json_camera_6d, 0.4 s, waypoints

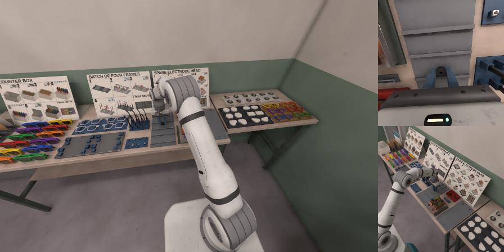R -181 -22 869, 0 71 70, -99 11 -11, 25. Base. Camera 616, 0 -71 -70
{"arm": {"position": [-0.181, -0.022, 0.869], "rotation": [0.155, 0.692, -0.705, -0.988, 0.110, -0.110], "gripper": 0.025}, "base": [0.000, 0.000, 0.000]}

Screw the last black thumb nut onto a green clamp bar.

{"arm": {"position": [-0.181, -0.032, 0.860], "rotation": [0.168, 0.690, -0.704, -0.986, 0.119, -0.119], "gripper": 0.015}, "base": [0.000, 0.000, 0.000]}
